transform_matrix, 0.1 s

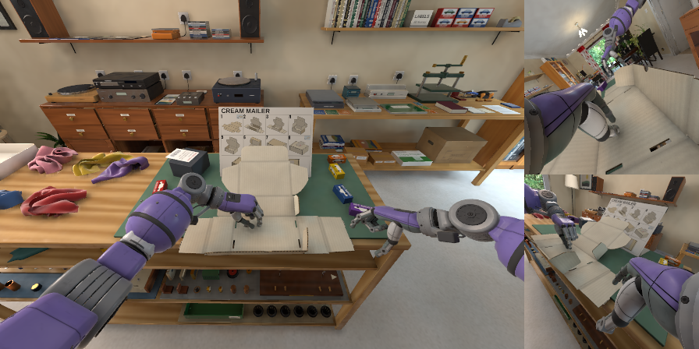R 474 -282 902, -8 40 -91, 89 44 11, 51, tips 15 1 124, 15 92 125, 6 44 74, -10 40 66. L 543 23 869, 2 -38 -92, -3 92 -38, 0, tips 15 -36 124, 16 -58 125, 6 -44 74, -10 -40 66. Base. Head 0 38. Camera 153 0 1371, 79 0 -62, 0 -100 0
right matrix: -0.442 0.893 -0.081 0.474 0.808 0.436 0.397 -0.282 0.390 0.110 -0.914 0.902; gripper: 0.051; thumb: 0.015 0.001 0.124; index: 0.015 0.092 0.125; middle: 0.006 0.044 0.074; ring: -0.010 0.040 0.066
left matrix: -0.999 -0.030 0.017 0.543 -0.034 0.924 -0.381 0.023 -0.004 -0.381 -0.924 0.869; gripper: 0.000; thumb: 0.015 -0.036 0.124; index: 0.016 -0.058 0.125; middle: 0.006 -0.044 0.074; ring: -0.010 -0.040 0.066
base: 0.000 0.000 0.000
head: 0.001 0.664

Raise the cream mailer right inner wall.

right matrix: -0.160 0.982 -0.105 0.442 0.836 0.191 0.514 -0.296 0.525 -0.005 -0.851 0.884; thumb: 0.015 0.002 0.124; index: 0.015 0.091 0.125; middle: 0.006 0.044 0.075
left matrix: -0.999 -0.033 0.012 0.542 -0.035 0.927 -0.374 0.025 0.002 -0.375 -0.927 0.859; gripper: 0.020; thumb: 0.014 -0.016 0.127; index: 0.015 -0.058 0.125; middle: 0.006 -0.044 0.075
head: -0.001 0.664
